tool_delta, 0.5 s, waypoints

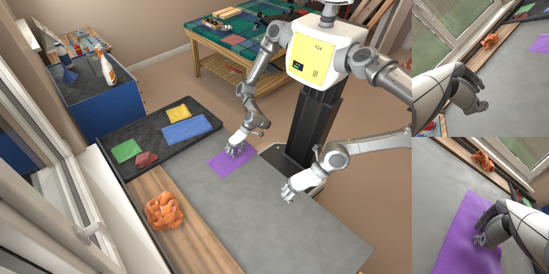R 98 1044 872, 0 100 0, -89 -1 -45, 18, tips 16 33 135, 25 66 135, 6 67 135, -11 67 131. L 287 860 499, 0 100 0, 96 0 29, 30, tips 15 -28 135, 24 -74 136, 6 -74 135, -11 -74 132. Base. Camera 1061, -5 72 70, 100 7 0

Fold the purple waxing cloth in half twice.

R489494473500500490498t501502499i500500500m500500500r500500500 L500500500t500500500r500501500 B500500500
